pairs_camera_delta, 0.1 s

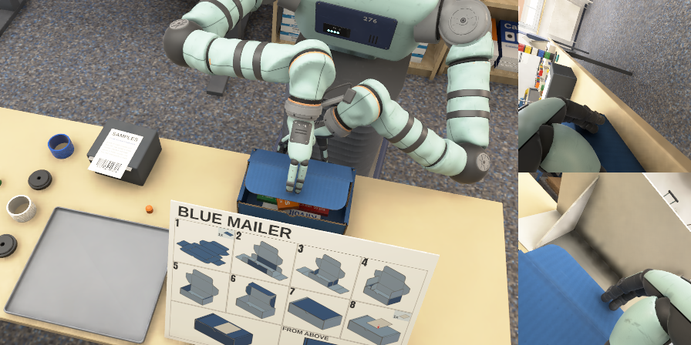R 77 -4 926, -1 54 84, -23 82 -53, 71, tips 12 -3 105, 18 81 106, 3 81 106. L 99 -30 1078, -13 80 59, 95 27 -16, 81, tips 13 10 103, 18 -89 104, 3 -89 105. Base. Camera 1717, 2 -54 -84

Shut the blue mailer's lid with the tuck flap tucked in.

R: position x=+0 y=+1 z=+2 rotation rx=+0.1 ry=-0.1 rz=-0.2 grip=-1 thumb thumb_x=+0 thumb_y=+0 thumb_z=+0 index index_x=+0 index_y=-1 index_z=+0 middle middle_x=+0 middle_y=+0 middle_z=+0 | L: position x=+0 y=+0 z=+0 rotation rx=+0.0 ry=-0.1 rz=+0.0 thumb thumb_x=+0 thumb_y=+0 thumb_z=+0 index index_x=+0 index_y=+0 index_z=+0 middle middle_x=+0 middle_y=+0 middle_z=+0 | base forward=+0 left=+0 turn_left=+0.0
